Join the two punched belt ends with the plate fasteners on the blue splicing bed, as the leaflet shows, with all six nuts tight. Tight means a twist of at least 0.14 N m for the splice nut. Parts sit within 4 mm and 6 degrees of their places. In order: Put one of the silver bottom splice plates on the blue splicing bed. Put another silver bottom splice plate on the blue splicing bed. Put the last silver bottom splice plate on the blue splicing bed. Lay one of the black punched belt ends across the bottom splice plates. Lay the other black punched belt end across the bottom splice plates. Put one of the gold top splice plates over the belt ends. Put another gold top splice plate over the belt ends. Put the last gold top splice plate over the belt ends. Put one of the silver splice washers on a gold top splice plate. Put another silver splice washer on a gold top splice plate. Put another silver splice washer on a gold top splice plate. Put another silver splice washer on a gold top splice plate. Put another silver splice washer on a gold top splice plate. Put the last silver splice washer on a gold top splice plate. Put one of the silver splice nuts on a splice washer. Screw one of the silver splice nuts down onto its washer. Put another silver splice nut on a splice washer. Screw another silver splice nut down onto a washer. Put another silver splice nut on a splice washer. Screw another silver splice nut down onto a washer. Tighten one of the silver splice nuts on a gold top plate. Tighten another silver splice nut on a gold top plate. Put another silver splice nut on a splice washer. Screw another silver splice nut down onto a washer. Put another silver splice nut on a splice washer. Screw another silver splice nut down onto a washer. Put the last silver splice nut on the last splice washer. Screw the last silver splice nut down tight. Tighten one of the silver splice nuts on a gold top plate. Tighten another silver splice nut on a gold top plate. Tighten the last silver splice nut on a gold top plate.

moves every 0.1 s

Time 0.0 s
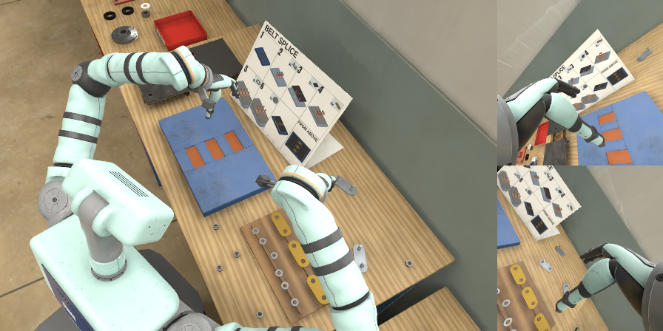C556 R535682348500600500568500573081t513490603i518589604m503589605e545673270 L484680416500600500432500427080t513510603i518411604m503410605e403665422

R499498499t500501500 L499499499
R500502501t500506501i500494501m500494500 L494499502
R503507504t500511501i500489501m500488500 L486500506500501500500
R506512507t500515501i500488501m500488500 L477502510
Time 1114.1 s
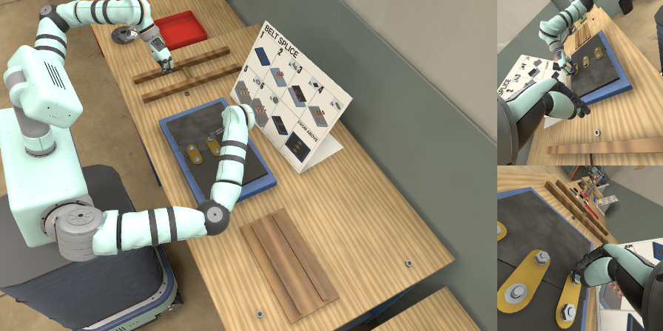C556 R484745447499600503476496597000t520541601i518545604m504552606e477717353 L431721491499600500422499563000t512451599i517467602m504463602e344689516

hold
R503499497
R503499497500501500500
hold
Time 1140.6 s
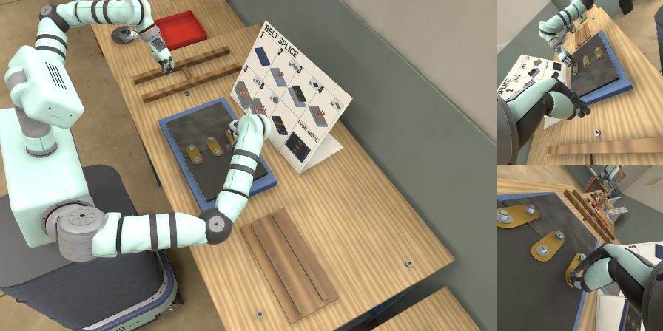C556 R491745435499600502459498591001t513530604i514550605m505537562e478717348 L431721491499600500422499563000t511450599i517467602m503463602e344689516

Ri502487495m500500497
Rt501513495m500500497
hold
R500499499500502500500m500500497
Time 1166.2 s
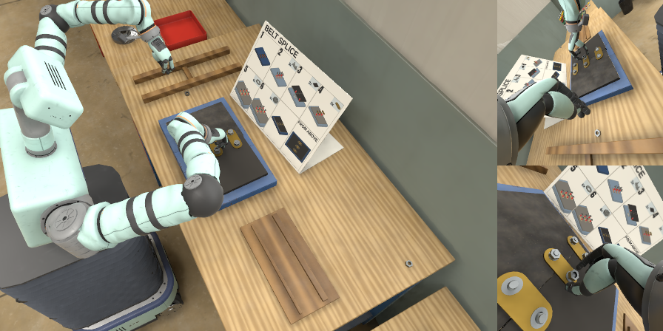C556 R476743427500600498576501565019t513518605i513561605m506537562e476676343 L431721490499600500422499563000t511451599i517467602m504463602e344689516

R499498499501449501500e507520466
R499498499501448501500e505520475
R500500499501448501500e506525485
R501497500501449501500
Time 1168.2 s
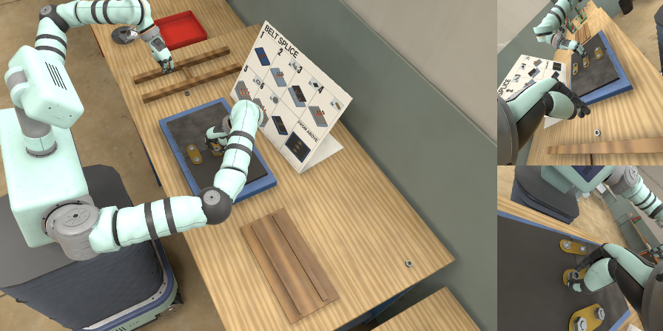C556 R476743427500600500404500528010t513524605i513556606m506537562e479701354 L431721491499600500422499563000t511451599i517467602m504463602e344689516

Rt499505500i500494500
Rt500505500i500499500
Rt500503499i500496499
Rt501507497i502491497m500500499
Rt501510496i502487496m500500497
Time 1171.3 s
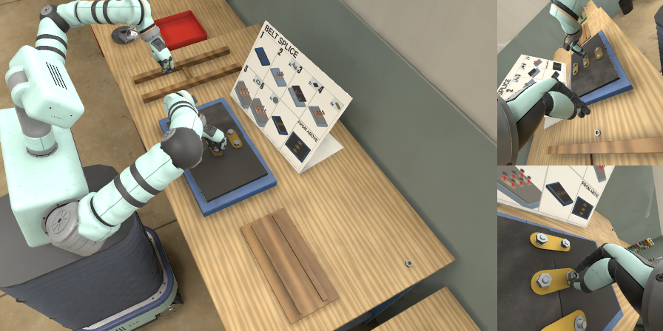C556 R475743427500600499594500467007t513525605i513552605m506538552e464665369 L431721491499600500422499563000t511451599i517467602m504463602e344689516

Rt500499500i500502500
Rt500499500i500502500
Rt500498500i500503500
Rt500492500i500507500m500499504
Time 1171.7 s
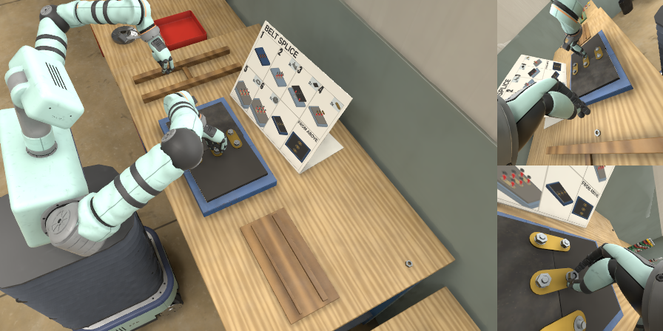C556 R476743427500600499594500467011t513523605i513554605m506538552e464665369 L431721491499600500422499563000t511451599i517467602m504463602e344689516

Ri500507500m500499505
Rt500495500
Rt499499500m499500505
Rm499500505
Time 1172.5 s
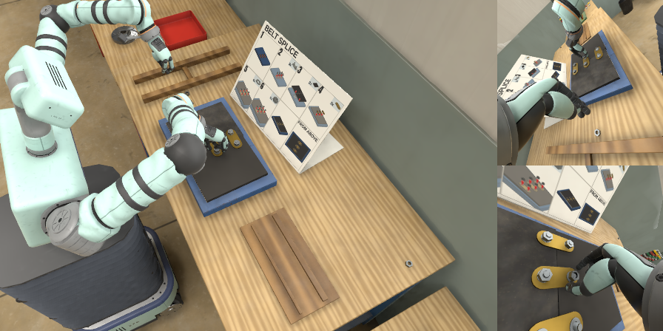C556 R475744428500600499599500486019t513517605i513561605m505537562e466666366 L431721491499600500422499563000t511451599i517467602m504463602e344689516

R500498498501458500500
R500498498500451500500
R500499498500448500500
R500499498501448501500
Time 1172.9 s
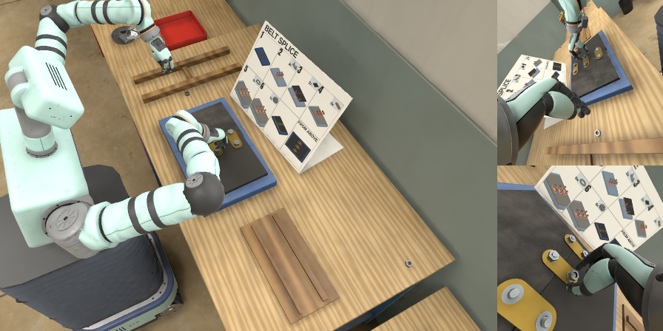C556 R475743427500600499588500548019t512517605i513561605m505537562e475676348 L431721490499600500422499563000t511451599i517467602m504463602e344689516

R499499498501449501500
R500498499501449500500
R500498499501448501500
R500499499501448501500
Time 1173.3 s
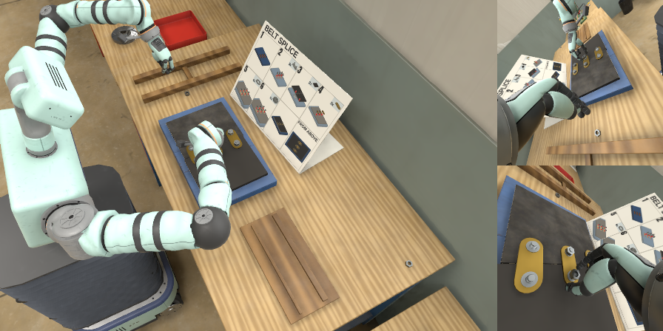C556 R475744427501600498518502598019t512517605i513561605m505537562e479686333 L431721491499600500422499563000t511451599i517467602m504463602e344689516

R501498500501448501500
R500498500501449501500
R499498500501449501500
R499498499501448502500
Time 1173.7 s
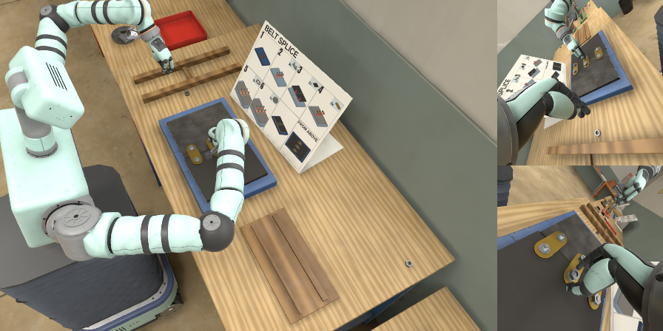C556 R476743427501600499452501588019t512517605i513561605m505537562e480697336 L431721491499600500422499563000t511451599i517467602m504463602e344689516

R499499499500448502500
R499499500500454501500
R498498500500463500500
R498498499500476500500
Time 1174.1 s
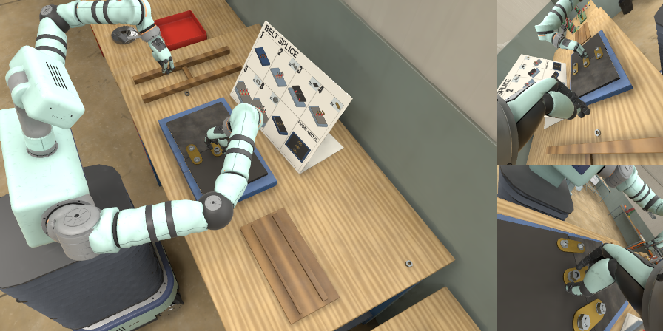C556 R476743427500600501406500533019t512517605i513561605m505537562e479702351 L431721491499600500422499563000t511451599i517467602m504463602e344689516

R499498499500489500500
hold
hold
hold
Rt500507500i499495500
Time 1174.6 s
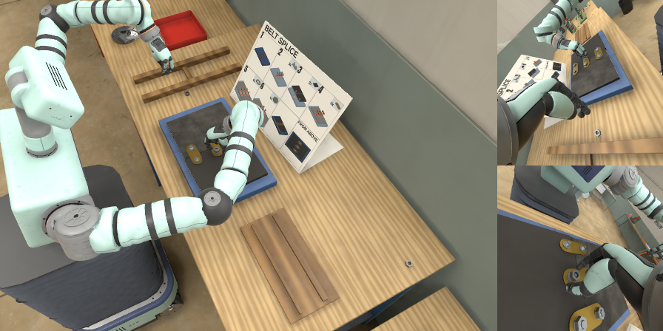C556 R476743427500600500404500528019t512517605i513561605m505537562e479702354 L431721491499600500422499563000t511451599i517467602m504463602e344689516

hold
Rt500507500i500495500
Rt500506500i500494500
Rt500506500i500494500
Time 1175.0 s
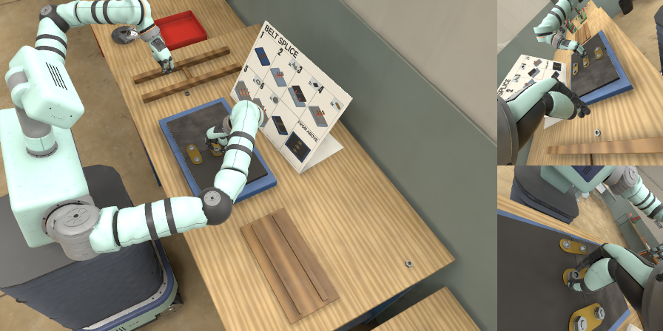C556 R476743427500600500404500528009t513525605i513556606m505537562e479702354 L431721491499600500422499563000t511451599i517467602m504463602e344689516

Rt500506500i500494500
Rt500506499i500499499
Ri501494498
Rt501508497i502489497m500500498
Rt501511496i502486496m500500497
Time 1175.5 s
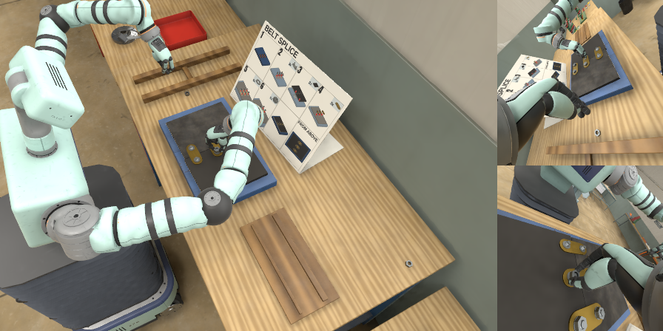C556 R476743427500600500404500528005t513528605i513554606m505537562e479702354 L431721491499600500422499563000t511451599i517467602m504463602e344689516

R499499498500506500500
R499499498500518500500m500500497
R500499498500531500500
R500499498500543500500t502512496m500500497
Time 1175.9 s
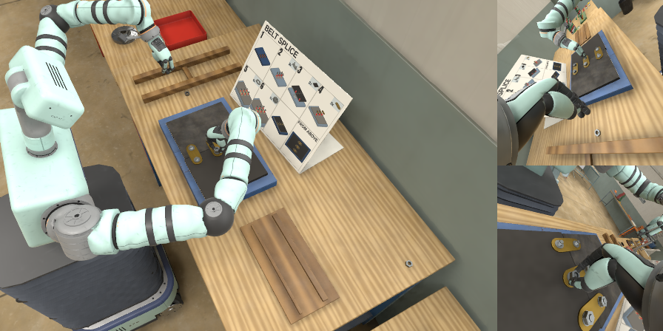C556 R476744427500600500415500552004t512528605i513553606m505537558e480702347 L431721491499600500422499563000t511451599i517467602m504463602e344689516

R500498498500550500500
R500498498501551500500
R500499498501551500500m500500498e498474475
R500498498501552500500e496467485
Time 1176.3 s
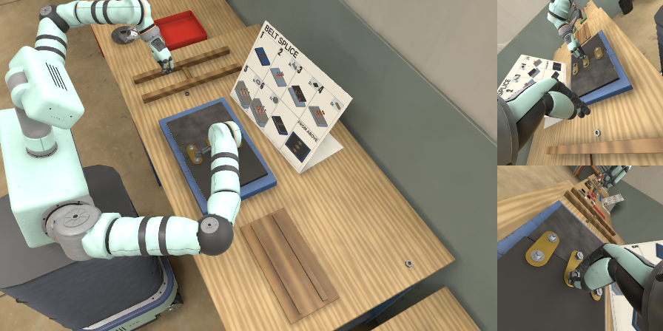C556 R476744427500600499485501599004t513529604i513553606m505537555e480695333 L431721491499600500422499563000t511451599i517467602m504463602e344689516

R500498498501552500500e495470497
R500499499500551500500t501511497m500500498e496476509
R499499499500551499500
R500498499501552499500
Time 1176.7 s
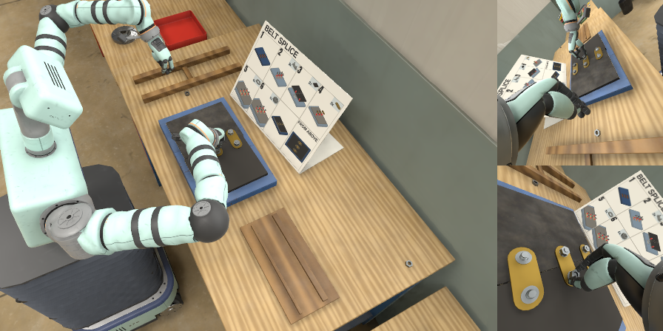C556 R475744427499600499559501581004t513528605i513553606m505537553e478683336 L431721491499600500422499563000t511451599i517467602m504463602e344689516

R500498499501552499500
R500498499500552499500
R500499498499552499500
R500499498499552499500e476474552
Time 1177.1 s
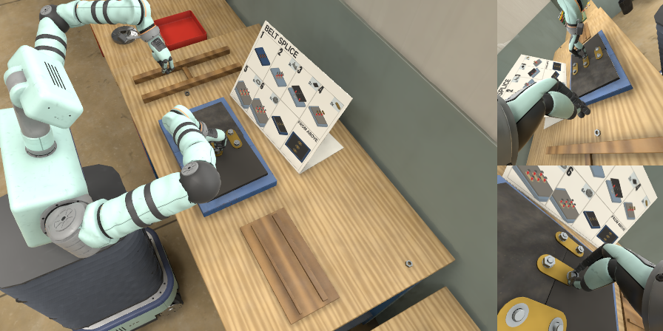C556 R475744427499600500599501515005t514527605i513552605m505537553e474674353 L431721491499600500422499563000t511451599i517467602m504463602e344689516

R500498498499546499500
R500498498499537499500
R500499498500524500500
R500498498500510500500
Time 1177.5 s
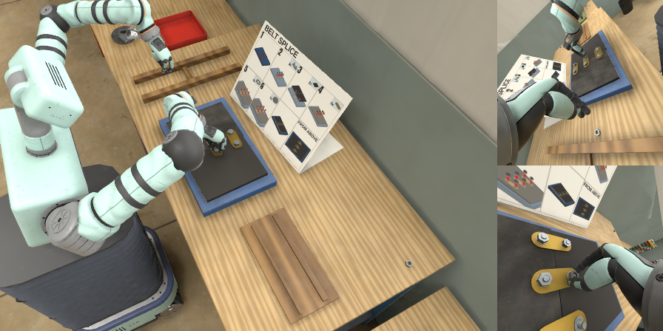C556 R475744427500600500595500469005t513527605i513551605m505537553e465666368 L431721491499600500422499563000t511451599i517467602m504463602e344689516

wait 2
Rt500514495i501491497
Rt500507498i501495499
R500499498t501500500i500499500
Rt500499500i500501500
Rt500499500i500502500
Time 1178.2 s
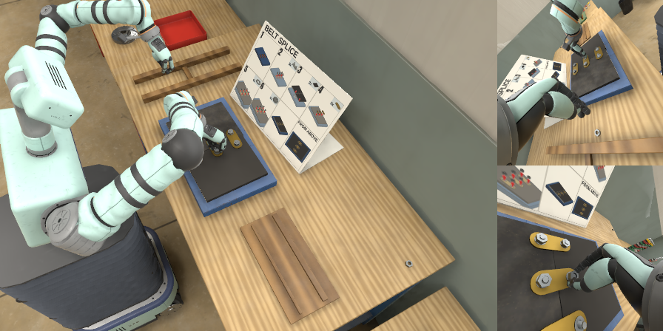C556 R476743427500600500594500467008t513524606i513552606m505537553e464666369 L431721491499600500422499563000t511451599i517467602m504463602e344689516

Rt500499500i500503500
R499499499500500500500t500498500i500503500
Rt500492499i500508500m500500502
Rm500499506
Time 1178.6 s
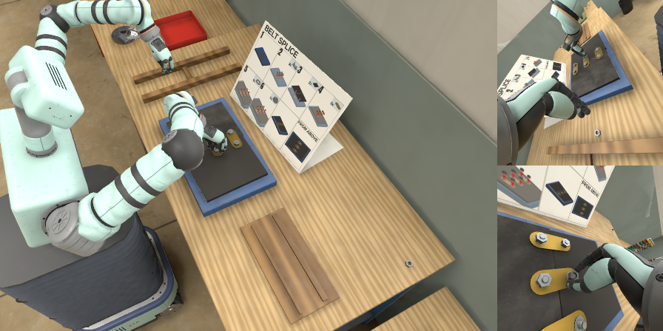C556 R476744427500600500594500467013t513522605i513556606m505537553e464666369 L431721491499600500422499563000t511451599i517467602m504463602e344689516

Rt500495499m500498506
Rm500499506
Rt500501500m500500504
Rm500501503
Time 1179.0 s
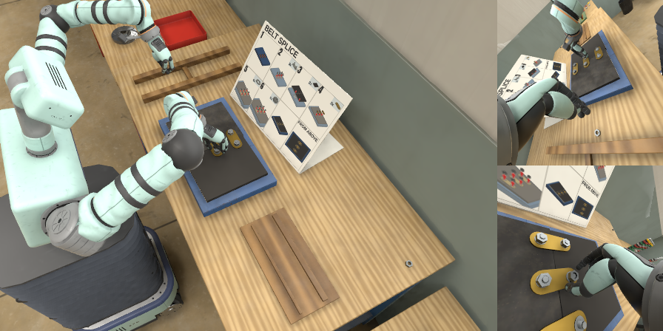C556 R475744427500600500594500467019t513517604i513561606m505536560e464666369 L431721491499600500422499563000t511451599i517467602m504463602e344689516

R500499499500494500500
R500499499500482500500
R499499498500469500500t499500500
R499499498501457500500
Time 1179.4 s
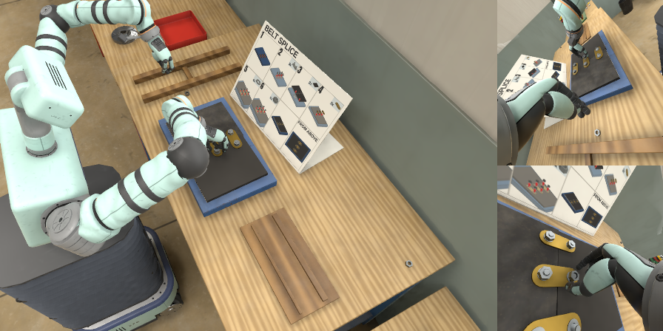C556 R475744427500600499600500493019t513518605i513561606m505537562e468668363 L431721491499600500422499563000t511451599i517467602m504463602e344689516

R500499498501451501500
R500498498500449501500
R500498499501448500500
R500499499501448500500
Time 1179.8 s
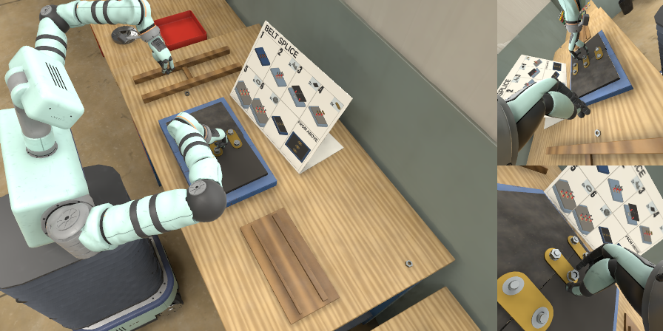C556 R475744427500600499576501565019t512518605i513561606m505537562e477680342 L431721490499600500422499563000t511451599i517467602m504463602e344689516

R500499499501449500500
R500499499501449501500
R500499499501448501500
R500498499501448501500
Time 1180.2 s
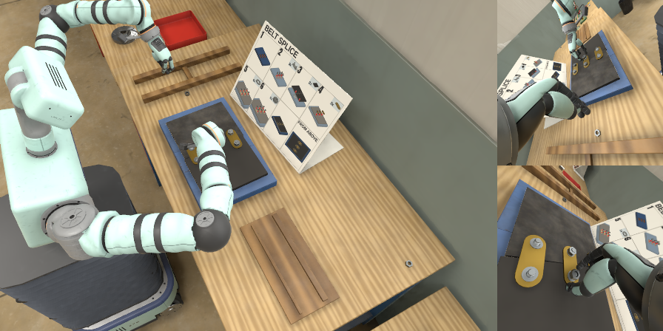C556 R475744427501600498518501598019t512518605i513561606m505537562e479689332 L431721491499600500422499563000t511451599i517467602m504463602e344689516

R500498500501449501500
R500498500501449502500
R499499500500448502500
R498499500500448501500
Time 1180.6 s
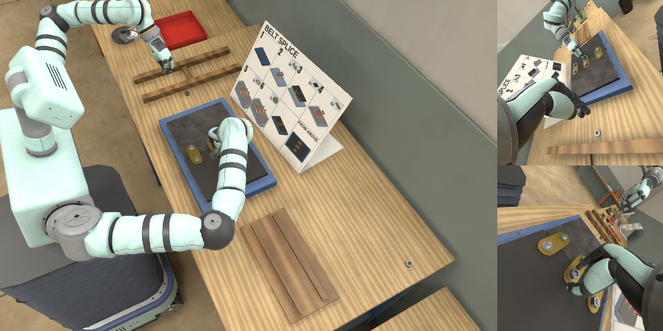C556 R476744427501600500435501576019t512518605i513561606m505537562e481700340 L431721490499600500422499563000t511451599i517467602m504463602e344689516

R498498499500454501500
R498498499500463500500
R498499499500476500500
R499498499499489500500
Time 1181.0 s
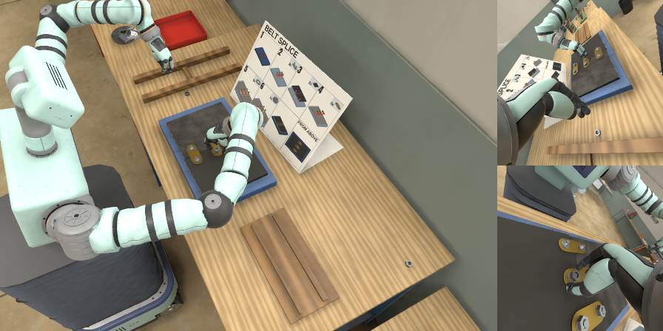C556 R476744427500600501405500530019t512518605i513561606m505537562e479703353 L431721491499600500422499563000t511451599i517467602m504463602e344689516

hold
hold
hold
Rt500505500i499495500
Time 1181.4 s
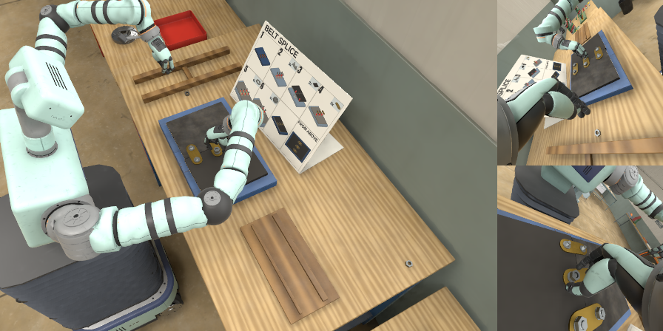C556 R476744427500600500404500528019t512518605i513561606m505537562e479702354 L431721491499600500422499563000t511451599i517467602m504463602e344689516

hold
Rt500505500i500494500
Rt500505500i500494500
Rt500504500i501494500
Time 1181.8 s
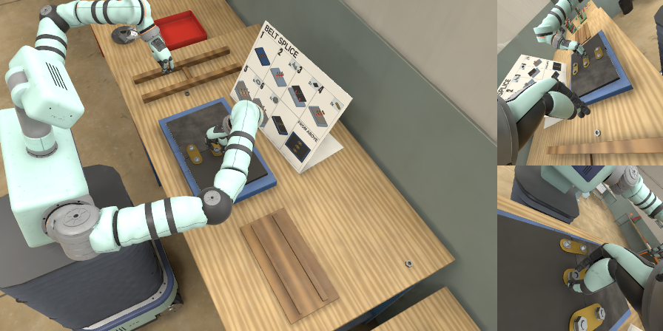C556 R476744427500600500404500528009t513524605i513555606m505537562e479702354 L431721491499600500422499563000t511451599i517467602m504463602e344689516

Rt500504500i501494500
Rt500505500i500499499
Rt500505500
Rt500501500i500494499
Rt500504498i501489498m500500499
Rt501508497i503485496m500500497
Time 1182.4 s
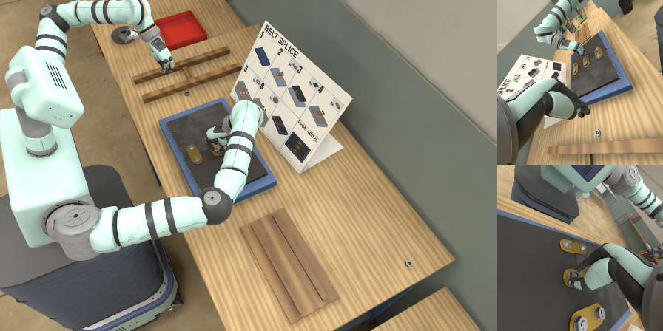C556 R476744427500600500404500528005t513527605i513553606m505537562e479702354 L431721491499600500422499563000t511451599i517467602m504463602e344689516

Rt501510496i503485495
R500499498500507500500m500500497e501507496
R500499498500518500500m500500497
R500498498501531500500i501487496
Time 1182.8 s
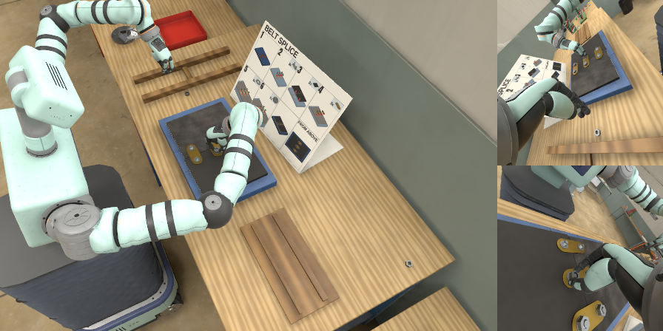C556 R476744427500600499407500536005t512527604i514552606m505537559e479704351 L431721491499600500422499563000t511451599i517467602m504463602e344689516

R500498498501543499500t502511497m500500497
R500499498500549500500
R501499498501551500500
R501499499501552500500t502510497m500500498
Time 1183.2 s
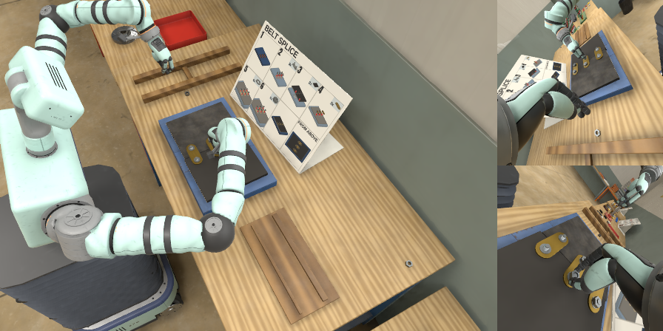C556 R476744427500600499456501590004t513528604i513552606m505537556e481701335 L431721491499600500422499563000t511451599i517467602m504463602e344689516

R500499498501552500500
R500499498501552500500
R500499498501551500500m500501498
R499498498501552499500
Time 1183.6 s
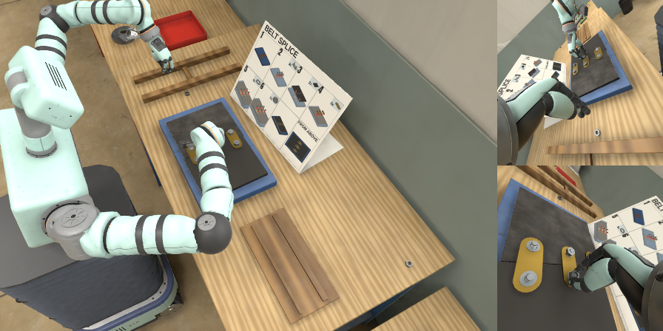C556 R475744427499600499533501594005t513527604i513552606m505537554e480690332 L431721491499600500422499563000t511451599i517467602m504463602e344689516

R499498498500552499500
R500499498500551499500
R500498499500551499500
R499498499500552499500e482467551
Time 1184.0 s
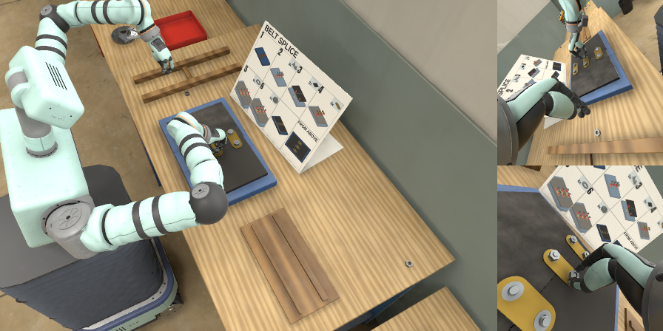C556 R475744427499600500586501552005t514527604i513551606m505538553e477680347 L431721491499600500422499563000t511451599i517467602m504463602e344689516

R499498498499552499500e476465553
R499498498499546499500
R499498499500537499500
R499498498500524500500
